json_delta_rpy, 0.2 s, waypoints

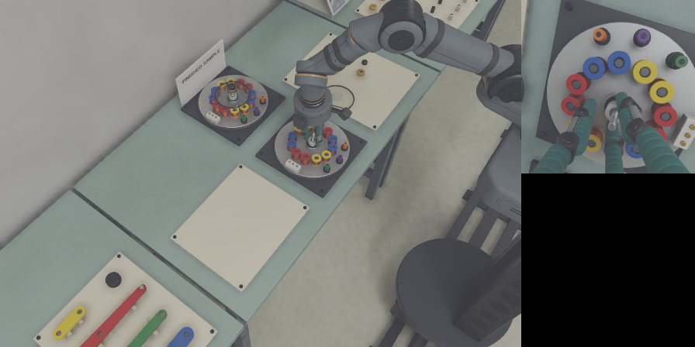R 594 159 908, 0 -16 -99, -87 49 -8, 30. Base. Camera 175 924 2035, 35 -42 -84, -79 -61 -2

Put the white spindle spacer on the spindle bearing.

{"arm": {"position": {"x": -0.9, "y": 0.6, "z": -5.8}, "rotation": {"roll": 0.0, "pitch": 0.3, "yaw": 0.1}, "grip": 0.30}, "base": {"forward": 0.0, "left": -0.2, "turn_left": 0.0}}
